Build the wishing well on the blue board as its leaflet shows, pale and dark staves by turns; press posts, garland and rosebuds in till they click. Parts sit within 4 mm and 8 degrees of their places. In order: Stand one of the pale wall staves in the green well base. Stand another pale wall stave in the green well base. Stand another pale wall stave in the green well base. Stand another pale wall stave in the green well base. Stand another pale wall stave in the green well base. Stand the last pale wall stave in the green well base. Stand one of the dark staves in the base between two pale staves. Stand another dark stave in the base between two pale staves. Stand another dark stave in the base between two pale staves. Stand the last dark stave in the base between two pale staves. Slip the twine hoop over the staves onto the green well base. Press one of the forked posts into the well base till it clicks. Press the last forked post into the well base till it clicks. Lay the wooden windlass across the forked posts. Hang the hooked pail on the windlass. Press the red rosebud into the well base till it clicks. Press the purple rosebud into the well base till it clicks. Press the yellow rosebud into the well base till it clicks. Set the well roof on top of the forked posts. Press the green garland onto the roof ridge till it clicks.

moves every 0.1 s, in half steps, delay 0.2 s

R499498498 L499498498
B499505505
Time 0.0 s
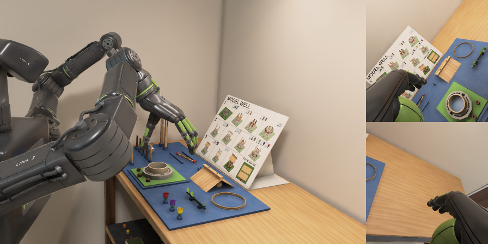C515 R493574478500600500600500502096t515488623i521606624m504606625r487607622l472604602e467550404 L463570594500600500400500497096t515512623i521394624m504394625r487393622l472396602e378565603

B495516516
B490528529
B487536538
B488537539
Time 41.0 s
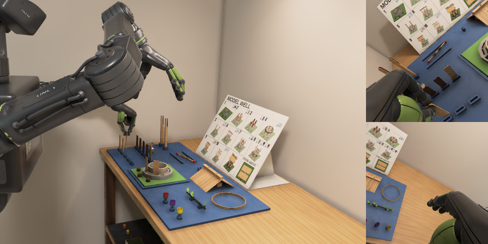C515 R484549511500600500599500515096t515488623i521606624m504606625r487607622l472604602e469525434 L446615638500600500406500466000t515461624i517449625m506456566r490459560l479460554e349574619

L527496454499528498500
L527496454500528500500
L527498454500530500500
L528500455499530498500
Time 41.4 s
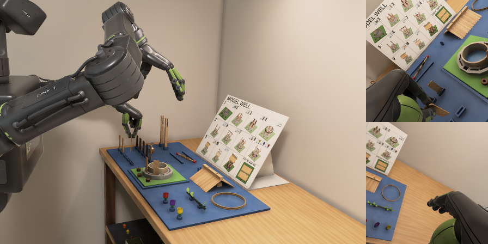C515 R484549511500600500599500515096t515488623i521606624m504606625r487607622l472604602e469525434 L453615628500600499401500488000t515461624i517449625m506456566r490459560l479460554e354571622

L528498455499530498500
L529496453499530498500
L529496453499528498500
L528496455499528498500
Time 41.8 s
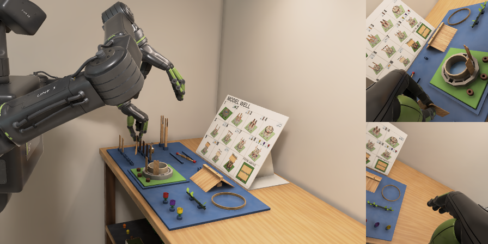C515 R484549511500600500599500515096t515488623i521606624m504606625r487607622l472604602e469525434 L459615619500600499401500511000t515461624i517449625m506456566r490459560l479460554e360568624

L526498459499528498500
L524498460500528500500
L522498464500524500500
L519498466499520498500
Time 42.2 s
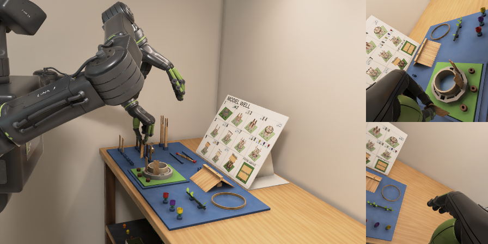C515 R484549511500600500599500515096t515488623i521606624m504606625r487607622l472604602e469525434 L466615609501600498405502532000t515461624i517449625m506456566r490459560l479460554e369563626

L514502474499514498500
L510506482499510498500
L502510489500506500500
L500510496
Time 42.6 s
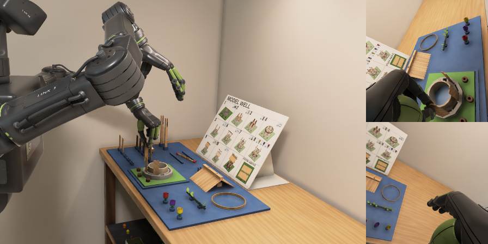C515 R484549511500600500599500515096t515488623i521606624m504606625r487607622l472604602e469525434 L470615603501600498411502546000t515461624i517449625m506456566r490459560l479460554e376560627

hold
hold
L498498497
hold
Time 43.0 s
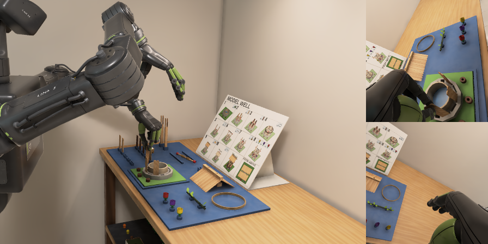C515 R484549511500600500599500515096t515488623i521606624m504606625r487607622l472604602e469525434 L471618602501600498413502549000t515461624i517449625m506456566r490459560l479460554e378560627

hold
L497500499500500496500
L497504499500502493500
L499506498500502493500
L499506498498500494500
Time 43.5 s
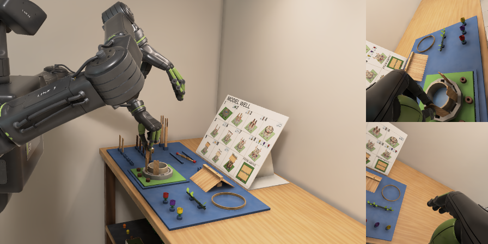C515 R484549511500600500599500515096t515488623i521606624m504606625r487607622l472604602e469525434 L471618602502600497413503549000t515461624i517449625m506456566r490459560l479460554e377560627

hold
hold
hold
L500498496
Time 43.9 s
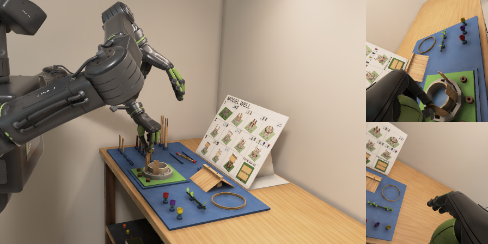C515 R484549511500600500599500515096t515488623i521606624m504606625r487607622l472604602e469525434 L471620602506600497413507549000t515461624i517449625m506456566r490459560l479460554e376561627

hold
L500500496
L500502496
L499504498
L499504498
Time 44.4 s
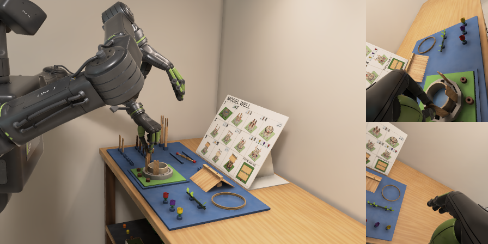C515 R484549511500600500599500515096t515488623i521606624m504606625r487607622l472604602e469525434 L471620602506600497413507549000t515461624i517449625m506456566r490459560l479460554e376561627

L499506498t502494499m500499500l500499499
L498508497
L498510497
L498508497
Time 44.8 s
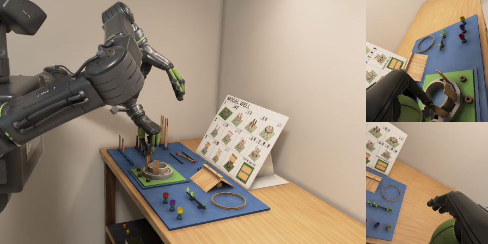C515 R484549511500600500599500515096t515488623i521606624m504606625r487607622l472604602e469525434 L472622602506600497413507549000t515461624i517448625m506456566r490459559l479459554e377561627

L499506498
L499504498
hold
hold
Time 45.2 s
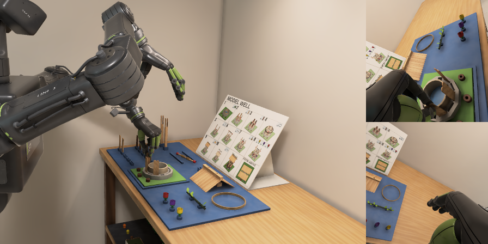C515 R484549511500600500599500515096t515488623i521606624m504606625r487607622l472604602e469525434 L472624602506600497413507549000t516461624i517448625m506456566r490459559l479459553e377561627

hold
Lt500497499i500503499
Lt500499500i500501500
Lt500502500i500498500
Lt501505500i500496500
Lt500511500i498486500m500500502r500500502l500501501
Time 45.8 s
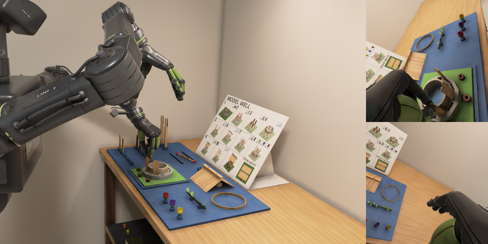C515 R484549511500600500599500515096t515488623i521606624m504606625r487607622l472604602e469525434 L472625602506600497413507549000t515461624i516447626m506456566r490459559l479459553e377561627

Lt500509500i499489500m500502504l500501504
Lt500505500m500501505l500501504
Lt500501500m500500505r500500502l500501504
Lm500500502
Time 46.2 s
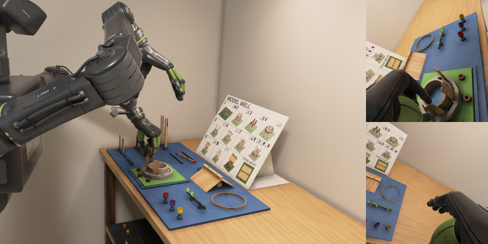C515 R484549511500600500599500515096t515488623i521606624m504606625r487607622l472604602e469525434 L472624602506600497413507549009t515470624i515437626m507456569r490459561l479460555e377561627

Lm500500502r500500502
Lr500500502
hold
Lr500500502
Lr500501501l500500501
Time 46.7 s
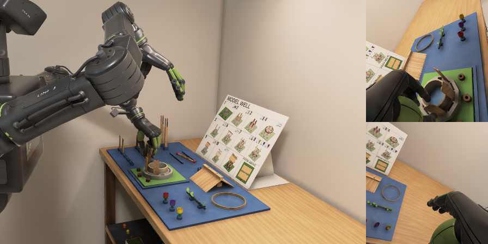C515 R484549511500600500599500515096t515488623i521606624m504606625r487607622l472604602e469525434 L472624602506600497413507549010t515471624i516435626m507457574r490459564l478461559e377561627

Lr500501501
L498494497
L498486497
L497474499
L494462502500498500500
L487462513500492500500
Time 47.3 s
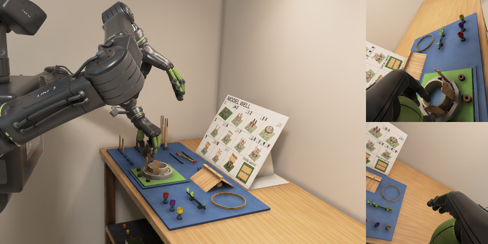C515 R484549511500600500599500515096t515488623i521606624m504606625r487607622l472604602e469525434 L472623602506600497413507549010t515471624i516435626m507457574r490460566l478461560e377561627

L476472532501482502500
L468484547499474503500
L464492552499470503500
L462496555501468502500e452526488
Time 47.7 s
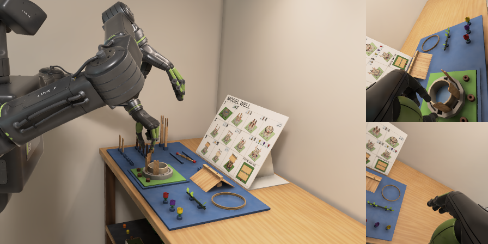C515 R484549511500600500599500515096t515488623i521606624m504606625r487607622l472604602e469525434 L469617605506600497410506543010t515471624i516435626m507457574r490460566l478461560e372562627

L462498555502470503500e456528488
L463498553499470503500
L462498555499468503500
L462500555502468503500
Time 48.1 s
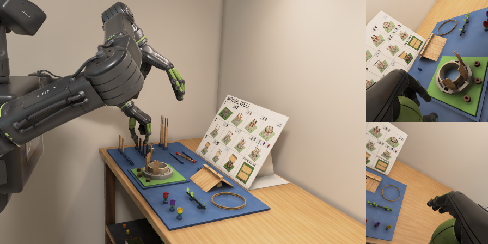C515 R484549511500600500599500515096t515488623i521606624m504606625r487607622l472604602e469525434 L461616618505600498402505522010t515471624i516435626m507457574r490460566l478461560e361567625

L464496554502470503500
L464496554499470503500
L462496555501470502500
L462498555501470502500
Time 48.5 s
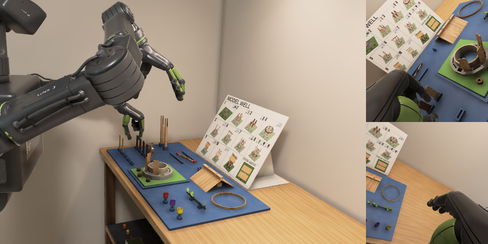C515 R484549511500600500599500515096t515488623i521606624m504606625r487607622l472604602e469525434 L453616630503600499400503498010t515471624i516435626m507457574r490460566l478461560e354571622

L462496555501468502500e482512490
L463498553502468503500e485512491
L465502549500472504500
L473514539501478502500
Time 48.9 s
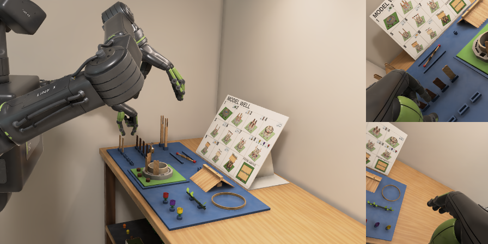C515 R484549511500600500599500515096t515488623i521606624m504606625r487607622l472604602e469525434 L445616643502600499403502474010t515471624i516435626m507457574r490460566l478461560e348573619

L484530523501486502500
L492536510
L498534501500498500500
L499526498
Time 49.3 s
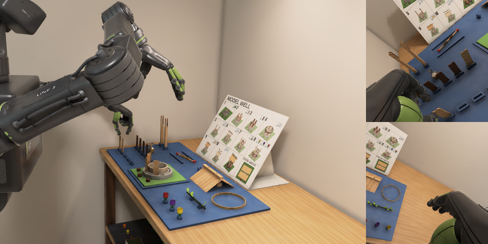C515 R484549511500600500599500515096t515488623i521606624m504606625r487607622l472604602e469525434 L439620652500600500409500458010t515471624i516435626m507457574r490460566l478461560e346573618

L499516498
L499508498
L498502497
hold
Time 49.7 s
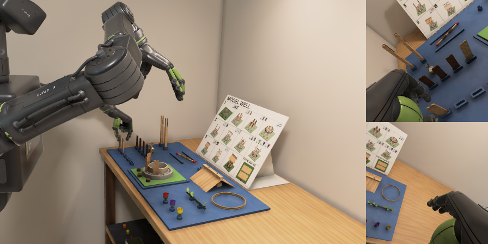C515 R484549511500600500599500515096t515488623i521606624m504606625r487607622l472604602e469525434 L439626652500600499409500457010t515471624i516435626m507457574r490460566l478461560e346573618

hold
hold
Lt500495500i500505500
hold
Lt500495500i500506500
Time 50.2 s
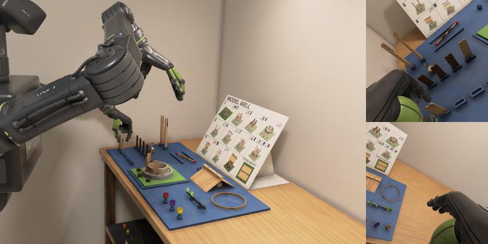C515 R484549511500600500599500515096t515488623i521606624m504606625r487607622l472604602e469525434 L439627652500600500409500458010t515471624i516435626m507457574r490460566l478461560e346573618

Lt500495500i501506500
Lt500495500i501506500
Lt500495500i501506500
Lt499495500i500506500
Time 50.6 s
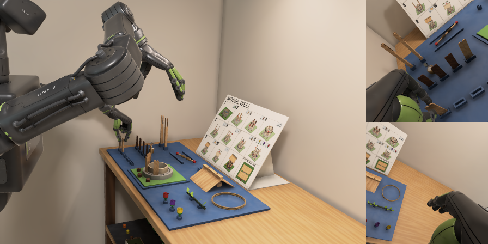C515 R484549511500600500599500515096t515488623i521606624m504606625r487607622l472604602e469525434 L439627652500600500409500458000t515465625i516443626m507457574r490460566l478461560e346573618

Lt499495500
Lt500498499i500504499
L499498498t501494497i501507497m500500498r500500498l501500498
Li501506498m500500497r500500497
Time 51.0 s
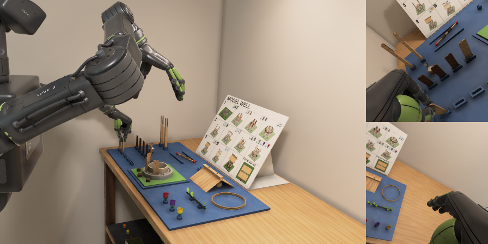C515 R484549511500600500599500515096t515488623i521606624m504606625r487607622l472604602e469525434 L439627652500600500409500458000t515461625i516447626m507457574r490460566l478461560e346573618

Lt501492498i501507498m500500497l501500497
Lm500500497r500500497
L499492498m500500497r500500497l500500498
L499486498e500508500
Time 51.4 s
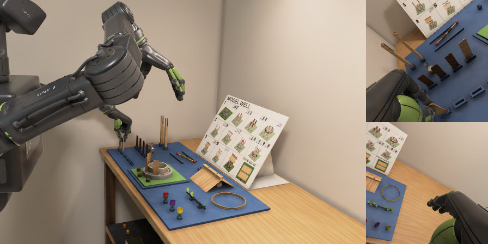C515 R484549511500600500599500515096t515488623i521606624m504606625r487607622l472604602e469525434 L439627652500600500409500458000t515461624i516448626m507457571r490460563l479461557e346573618

L500474496m500500498r500499498l500499498
L498462497
L499448498
L500436496
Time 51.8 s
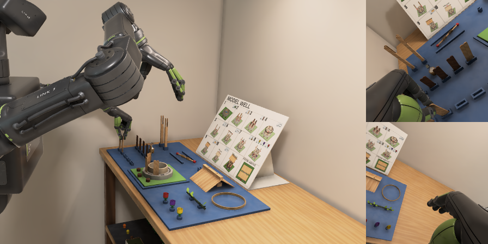C515 R484549511500600500599500515096t515488623i521606624m504606625r487607622l472604602e469526434 L439623652500600500409500457000t515461625i517448626m507457568r491459560l479460555e346574618

L503428493
L507428488500504500500
L518440476500510500500e520498509
L532462458500518500500
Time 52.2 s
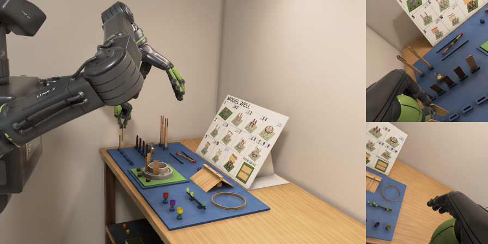C515 R484549511500600500599500515096t515488623i521606624m504606625r487607622l472604602e469526434 L440610652500600500409500458000t515461625i517448626m507457567r491459560l479460554e346573619

L542484444501522497500
L546496439499526498500
L546498439499526498500
L546498439501526497500
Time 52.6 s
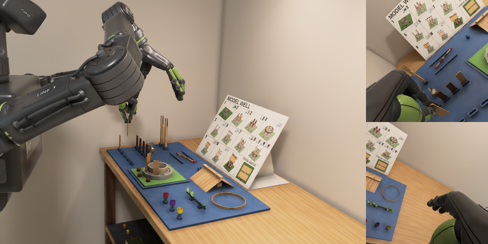C515 R484549511500600500599500515096t515488623i521606624m504606625r487607622l472604602e469525434 L447603642501600500404501471000t515461625i517448626m507457567r491459560l479460554e351571621

L546496439501526497500
L546496439499526498500
L545496440499524498500
L545496440501524497500
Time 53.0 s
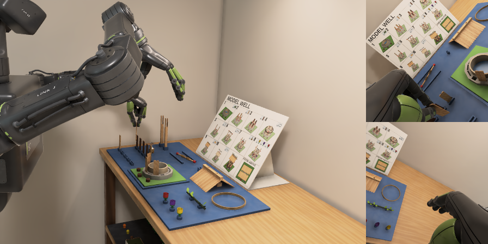C515 R484549511500600500599500515096t515488623i521606624m504606625r487607622l472604602e469525434 L458603629502600500400502491000t515461625i517448626m507457567r491459560l479460554e358567624

L545496437501526497500
L546498439499526498500
L546498439499526498500
L545498440499526498500
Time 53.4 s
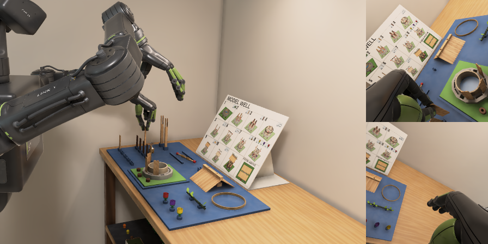C515 R484549511500600500599500515096t515488623i521606624m504606625r487607622l472604602e469525434 L468603617503600499401503510000t515461625i517448626m507457567r491459560l479460554e367563626

L544496438501526497500
L545496440501524497500
L545496440500524496500
L544496438498526497500e561476494
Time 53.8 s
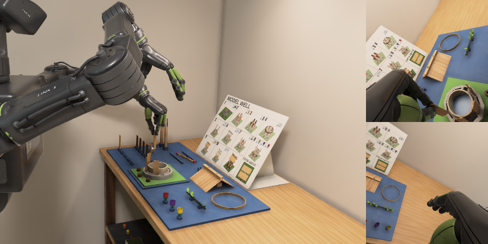C515 R484549511500600500599500515096t515488623i521606624m504606625r487607622l472604602e469525434 L477603605503600498404504527000t515461625i517448626m507457567r491459560l479460554e379558627

L540506443499524498500
L534522454501520497500
L523538469501512497500
L509544485
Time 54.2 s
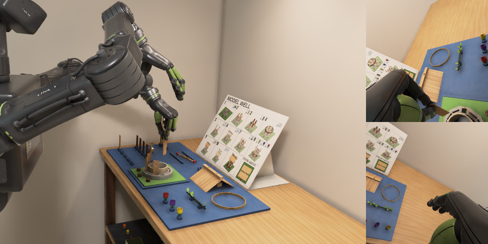C515 R484549511500600500599500515096t515488623i521606624m504606625r487607622l472604602e469525434 L488604592504600497411505546000t515461625i517448626m507457567r491459560l479460554e392554626

L500542496500502500500
L498534497
L498524497
L498516497
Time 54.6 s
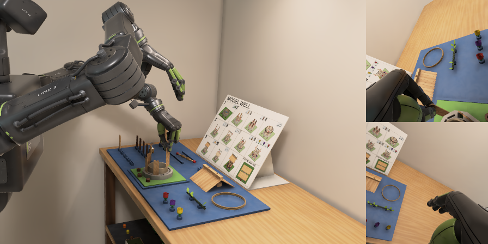C515 R484549511500600500599500515096t515488623i521606624m504606625r487607622l472604602e469525434 L490613589505600497413506550000t515461625i517448626m507457567r491459560l479460554e397555625

L499508498
hold
hold
hold
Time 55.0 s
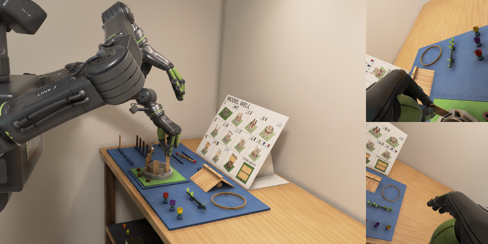C515 R484549511500600500599500515096t515488623i521606624m504606625r487607622l472604602e469525434 L490618589505600497414506550000t515461625i517448626m507457567r491459560l479460554e398557625

L498500497
L496504498
L497508499
L497506499
L498504497
L498502497
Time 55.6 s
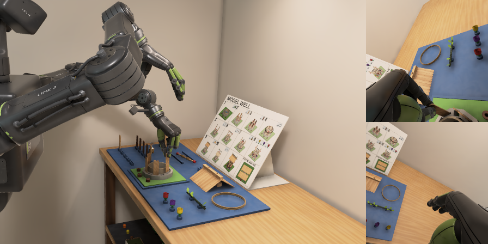C515 R484549511500600500599500515096t515488623i521606624m504606625r487607622l472604602e469525434 L490619589505600497414506550000t515461625i517448626m507457567r491459560l479460554e398557625

L499502498
L499504498
L499508498
L499510498
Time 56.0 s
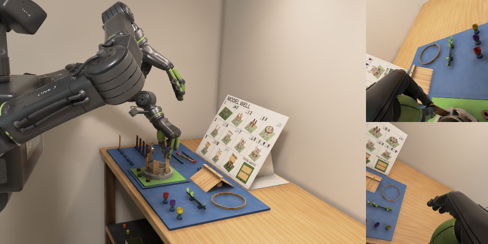C515 R484549511500600500599500515096t515488623i521606624m504606625r487607622l472604602e469525434 L490620589505600497414506550000t515461625i517448626m507457567r491459560l479460554e398557625

L499510498
L498508497
L498504497
L498502497
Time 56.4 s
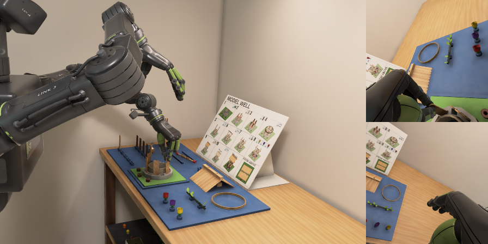C515 R484549511500600500599500515096t515488623i521606624m504606625r487607622l472604602e469525434 L490623589505600497414506550000t515461625i517448626m507457567r491459560l479460554e399558625

hold
hold
hold
Lt501496499i501503499
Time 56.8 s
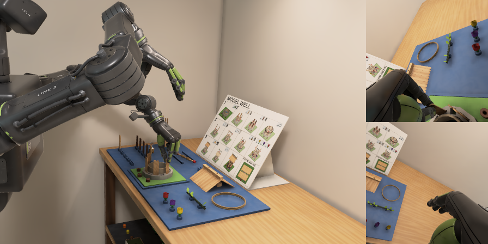C515 R484549511500600500599500515096t515488623i521606624m504606625r487607622l472604602e469525434 L490624589505600497414506550000t515461625i517448626m507457567r491459560l479460554e399558625

Lt499500500i500499500
Lt500502500i500498500
Lt500504500i499496500
Lt500510500i498489500m500500502r500500502l500500501
Lt500510500i498489500m500500504r500500503l500500502
